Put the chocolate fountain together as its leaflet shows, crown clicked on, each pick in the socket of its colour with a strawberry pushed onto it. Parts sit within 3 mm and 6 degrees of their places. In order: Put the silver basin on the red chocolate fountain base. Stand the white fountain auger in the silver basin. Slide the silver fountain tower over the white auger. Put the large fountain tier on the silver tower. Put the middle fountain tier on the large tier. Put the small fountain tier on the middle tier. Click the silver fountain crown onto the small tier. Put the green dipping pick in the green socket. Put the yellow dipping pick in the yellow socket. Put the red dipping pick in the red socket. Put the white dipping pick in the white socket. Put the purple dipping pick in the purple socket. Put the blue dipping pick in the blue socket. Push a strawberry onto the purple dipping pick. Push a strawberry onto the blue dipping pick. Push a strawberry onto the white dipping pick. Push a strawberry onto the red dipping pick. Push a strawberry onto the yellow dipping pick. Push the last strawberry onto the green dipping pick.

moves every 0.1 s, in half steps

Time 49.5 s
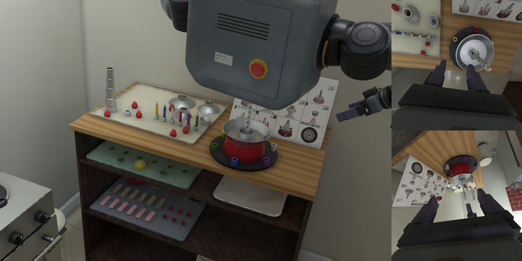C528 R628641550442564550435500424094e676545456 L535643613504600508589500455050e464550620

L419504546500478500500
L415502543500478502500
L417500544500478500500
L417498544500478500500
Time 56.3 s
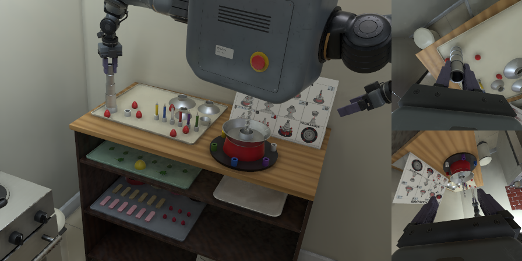C528 R628635550442564550435500424094e676540456 L410666671495600508588501547030e433565601

R500456500e501460496 L500454500e497458497
R500460500e500460502 L498460500e498460500
R500466500e500464502 L500462502e500464500
R498466500e500466500 L500464500e498466500
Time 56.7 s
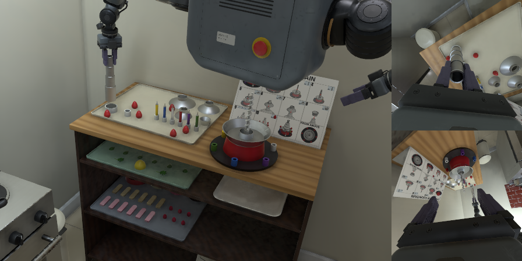C528 R628626550442564550435500424094e676531455 L410657671495600508588501547030e433556601

R498466500e500466500 L500466500e498466500
R500468500e502468500 L500468500e500468500
R500466500e502464500 L500462500e500464500
R500460502e501460502 L498458500e500458500
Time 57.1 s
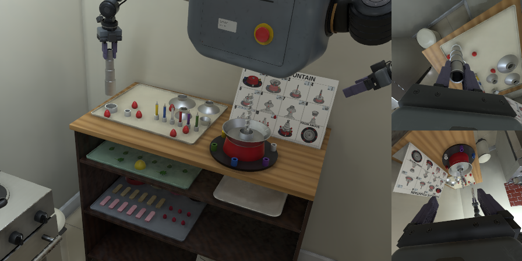C528 R628618550442564550435500424094e676524455 L410649671495600507588501547030e433549601

R500462502e501458504 L500460502e502458500
R500472500e502464509 L501472502e503464503
Re502480507 L500486500e503480503
R500498500
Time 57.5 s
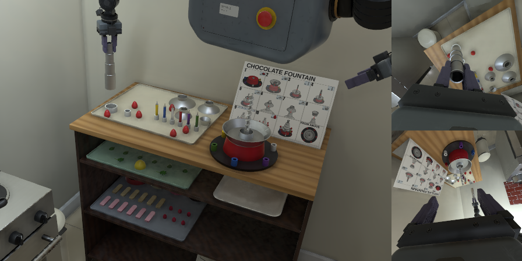C528 R628612550442564550435500424094e676516457 L410643671495600508588501547030e434542601

hold
hold
hold
L512498495500502500500
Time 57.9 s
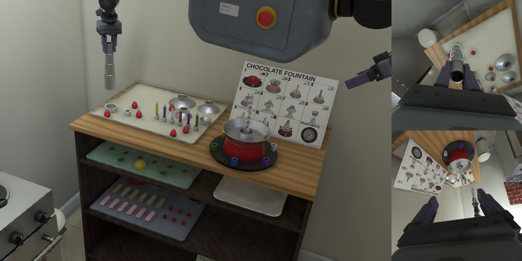C528 R628612550442564550435500424094e676517457 L410643671495600508588501547030e434542601

L523496489500504500500
L537496482500508500500
L548494479500510498500
L562492472500512498500
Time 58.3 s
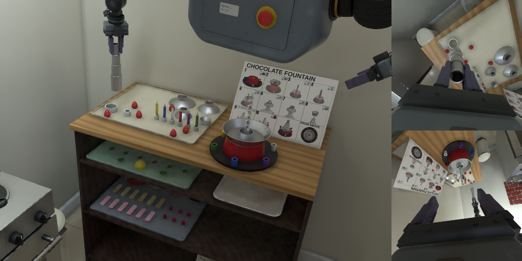C528 R628612550442564550435500424094e676517457 L417643667495600508591501542030e429539596

L572488466500514500500
L576488465498516500500
L576488465499516498500
L576490465500514498500
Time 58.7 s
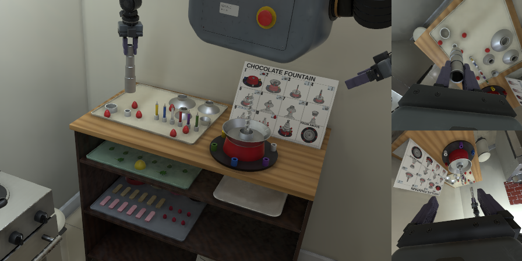C528 R628612550442564550435500424094e676517457 L436640659497600509595501530030e424535590

L573490462500514500500e488498483
L573488460498516500500e489502485
L572486456499516498500
L570488455500516498500
